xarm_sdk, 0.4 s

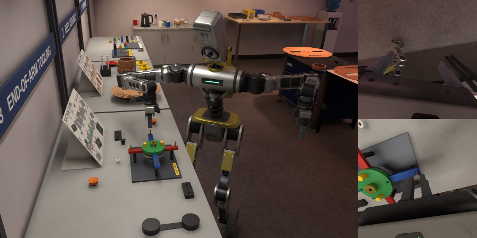R 336 -261 141, 0 0 -100, -89 -45 0, 16. L 199 470 187, 0 0 -100, 99 15 0, 110. Base. Camera 1658 371 877, -85 -30 -43, -35 94 2
right.set_servo_cartesian([335.9, -261.1, 140.9, 179.8, 0.2, -63.3])
right.set_gripper_position(124)
left.set_servo_cartesian([199.1, 469.7, 186.8, 179.9, 0.0, 98.4])
left.set_gripper_position(850)
base.move(0.0, 0.0, 0.0)

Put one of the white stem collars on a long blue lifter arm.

right.set_servo_cartesian([339.3, -258.6, 136.1, 180.0, 0.2, -63.3])
right.set_gripper_position(0)
left.set_servo_cartesian([199.0, 469.4, 187.1, 179.9, 0.0, 98.4])
base.move(0.1, 0.0, 0.0)
